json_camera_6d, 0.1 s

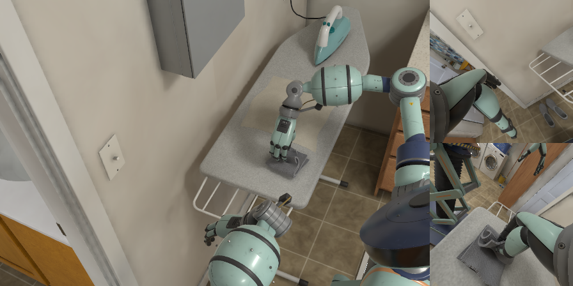R 224 41 1524, 8 67 74, -48 68 -56, 2, tips 14 38 124, 19 56 126, 2 55 127, -12 47 122. L 50 247 1175, 8 67 74, 89 29 -36, 96, tips 15 12 123, 21 -106 124, 4 -106 125, -13 -107 122. Camera 2097, -8 -67 -74
{"right": {"position": [0.224, 0.041, 1.524], "rotation": [0.875, 0.307, -0.374, -0.477, 0.680, -0.557], "gripper": 0.002, "thumb": [0.014, 0.038, 0.124], "index": [0.019, 0.056, 0.126], "middle": [0.002, 0.055, 0.127], "ring": [-0.012, 0.047, 0.122]}, "left": {"position": [0.050, 0.247, 1.175], "rotation": [0.455, -0.683, 0.572, 0.887, 0.288, -0.362], "gripper": 0.096, "thumb": [0.015, 0.012, 0.123], "index": [0.021, -0.106, 0.124], "middle": [0.004, -0.106, 0.125], "ring": [-0.013, -0.107, 0.122]}}

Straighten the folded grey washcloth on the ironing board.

{"right": {"position": [0.224, 0.042, 1.527], "rotation": [0.894, 0.279, -0.351, -0.441, 0.692, -0.571], "gripper": 0.000, "thumb": [0.019, 0.070, 0.108], "index": [0.020, 0.035, 0.117], "middle": [0.005, 0.042, 0.120], "ring": [-0.012, 0.048, 0.122]}, "left": {"position": [0.050, 0.247, 1.175], "rotation": [0.455, -0.683, 0.572, 0.887, 0.288, -0.361], "gripper": 0.096, "thumb": [0.015, 0.012, 0.123], "index": [0.021, -0.106, 0.124], "middle": [0.004, -0.106, 0.125], "ring": [-0.013, -0.107, 0.122]}}
